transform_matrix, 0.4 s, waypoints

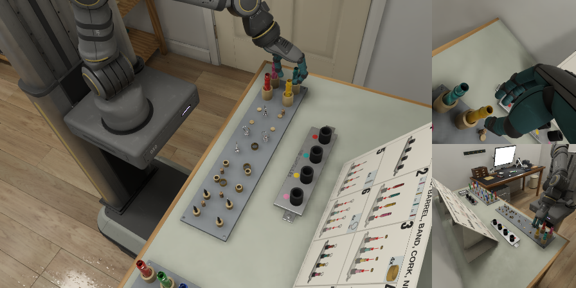R 451 213 960, 0 0 -100, 100 5 0, 27, tips 13 19 104, 20 59 105, 5 59 105. Base. Camera 731 -416 1636, -39 45 -80, 84 53 -12
matrix: -0.049 0.999 -0.004 0.451 0.999 0.049 -0.001 0.213 -0.001 -0.004 -1.000 0.960; gripper: 0.027; thumb: 0.013 0.019 0.104; index: 0.020 0.059 0.105; middle: 0.005 0.059 0.105
base: 0.000 0.000 0.000

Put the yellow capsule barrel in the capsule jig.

matrix: -0.050 0.999 -0.003 0.452 0.999 0.050 0.000 0.215 0.000 -0.003 -1.000 0.917; thumb: 0.013 0.020 0.105
